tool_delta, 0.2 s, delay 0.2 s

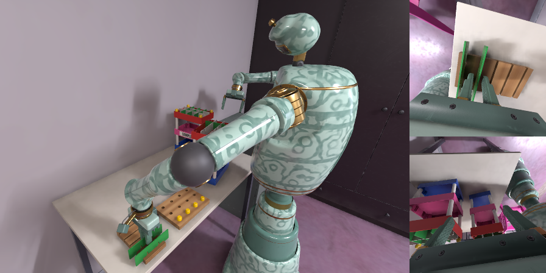R 189 375 1247, -22 87 -45, 90 0 -44, 110. L -182 631 490, 1 100 0, -78 1 62, 20. Base. Camera 679, 2 42 91, 100 -4 0

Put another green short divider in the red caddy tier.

R500500500 L500500506500500500500 B500500500
